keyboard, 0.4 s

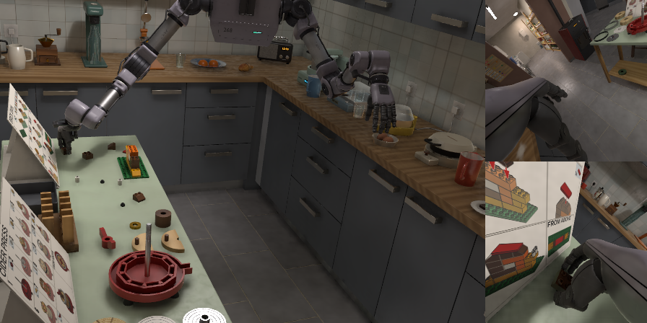R -635 870 1950, 0 100 0, -58 0 81, 44, tips 15 17 124, 23 76 125, 5 76 126, -11 40 66, -27 38 60. L 509 551 1691, 0 100 0, -9 0 100, 96, tips 15 12 123, 26 -105 124, 5 -106 125, -16 -106 122, -40 -102 103. Base. Camera 1730, 4 40 92, 99 -10 0

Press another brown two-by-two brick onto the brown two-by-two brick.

R> f2 x10 thumb 0 5 0 index 0 -5 0 middle 0 -7 -1
